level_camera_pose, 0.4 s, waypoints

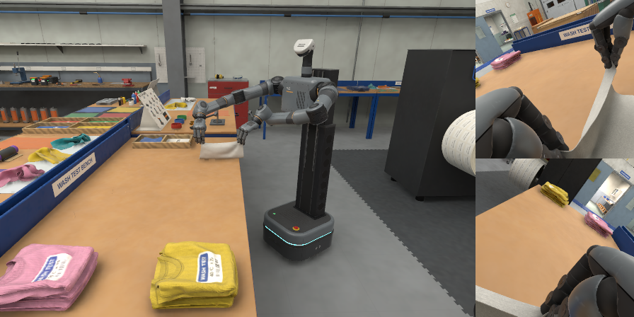R -202 497 1626, 5 98 -18, -9 -18 -98, 0, tips 15 44 124, 24 51 125, 6 49 125, -13 47 121. L 19 497 1637, -32 95 3, 60 18 78, 0, tips 16 -42 124, 24 -51 125, 6 -48 125, -13 -48 121. Base. Camera 606, 0 35 94, 100 -1 0
R450624656505598482491482402000t500500500i500500500m500500500r500500500 L505624659468595503560518578000t500500500i500500500m500500500r500500500 B500500500

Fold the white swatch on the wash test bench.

R450628660505597477491478403000t503518494i499489496m500494497 L505628664465594500559522578000t506467483i498522489m500511494
